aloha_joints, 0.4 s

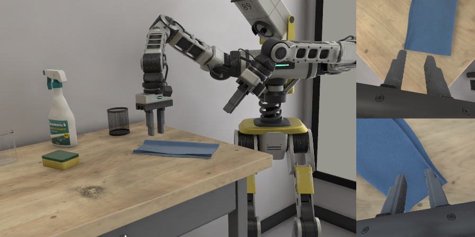R joints -39 135 13 83 -49 65 -47, 470 -424 72, 1 -1 -100, 78 -62 2, 28. L joints 98 -2 -88 64 -70 58 -43, 487 -197 141, 6 -63 -78, -95 20 -24, 28. Torso joints 380. Camera 1487 -209 336, -97 -14 -22, -13 99 -5
[1.714, -0.041, -1.541, 1.121, -1.228, 1.005, -0.745, 0.26, -0.676, 2.362, 0.224, 1.450, -0.850, 1.127, -0.817, 0.26, 0.380]

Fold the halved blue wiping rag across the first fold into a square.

[1.833, 0.196, -1.560, 1.400, -1.142, 1.162, -0.630, 0.26, -0.692, 2.517, 0.355, 1.643, -0.881, 1.073, 0.178, 0.26, 0.380]
